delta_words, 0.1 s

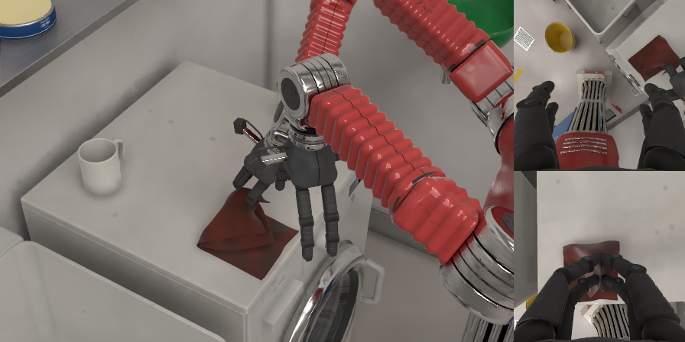R -7 1017 1076, -36 91 22, 53 0 85, 0, tips 19 -3 147, 18 7 149, -18 9 146, -18 -7 146. L 79 830 824, 0 100 0, -25 0 97, 126, tips 18 74 147, 18 -74 147, -18 -74 147, -18 74 147. Camera 1973, 1 67 74, 100 -1 0

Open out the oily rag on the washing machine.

R left 31 up 22 away 21 tipnear 1 tipright 1t500510496i500484493m500492497r500508497 L right 0
